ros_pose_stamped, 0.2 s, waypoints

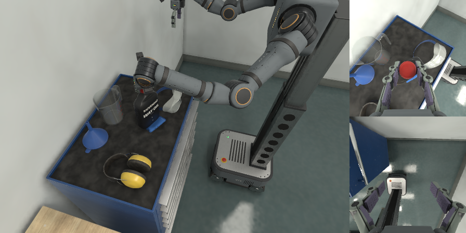R 642 -215 1140, 0 0 -100, 0 -100 0, 106. L 594 422 1182, 33 -47 -82, -82 -58 0, 37. Camera 284 1013 1789, 18 -61 -77, -96 -29 0
right_pose: {position: {x: 0.6417, y: -0.2150, z: 1.1405}, orientation: {x: 1.000, y: 0.000, z: -0.001, w: 0.001}}
right_gripper: {position: 0.1059}
left_pose: {position: {x: 0.5942, y: 0.4222, z: 1.1821}, orientation: {x: 0.847, y: -0.439, z: 0.266, w: 0.139}}
left_gripper: {position: 0.0371}

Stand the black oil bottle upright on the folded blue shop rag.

right_pose: {position: {x: 0.6407, y: -0.2155, z: 1.1409}, orientation: {x: 1.000, y: 0.000, z: 0.000, w: 0.000}}
left_pose: {position: {x: 0.5927, y: 0.4221, z: 1.1739}, orientation: {x: 0.848, y: -0.437, z: 0.266, w: 0.137}}
left_gripper: {position: 0.0009}
